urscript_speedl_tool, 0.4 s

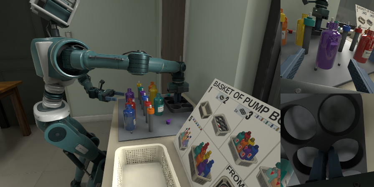R 198 372 847, 0 100 0, 99 0 13, 6. L -150 354 942, 91 0 -42, -42 0 -91, 84. Base. Camera 1241, -1 34 94, 100 4 0

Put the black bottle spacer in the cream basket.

speedl(in_tool([-0.003, -0.002, -0.201, 0.00, 0.00, 0.00]), a=5) # right
rq_move(255) # right
speedl(in_tool([0.000, 0.000, 0.000, 0.00, 0.00, 0.00]), a=5) # left
rq_move(60) # left
set_base([0.000, 0.000, 0.000])
